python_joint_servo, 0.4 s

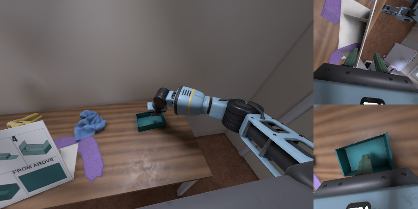R joints 95 20 -87 75 65 -63 57, 627 -67 78, 33 19 -92, 6 -98 -18, 0. L joints 139 46 -140 41 125 -116 -88, 472 553 311, -47 -13 -87, -84 -25 49, 48. Torso joints 448. Base. Camera 172 -14 587, 72 -12 -68, -17 -99 0
right.servo_j([1.662, 0.353, -1.521, 1.307, 1.137, -1.104, 0.989])
right.gripper.move(0.000)
left.servo_j([2.425, 0.803, -2.444, 0.707, 2.180, -2.018, -1.539])
left.gripper.move(0.048)
torso.move(0.448)
base.move(0.000, 0.000, 0.000)

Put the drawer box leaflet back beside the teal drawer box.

right.servo_j([1.674, 0.355, -1.516, 1.316, 1.140, -1.113, 0.992])
left.servo_j([2.364, 0.771, -2.504, 0.560, 2.164, -2.007, -1.752])
left.gripper.move(0.050)
torso.move(0.444)
base.move(0.000, 0.000, -0.001)
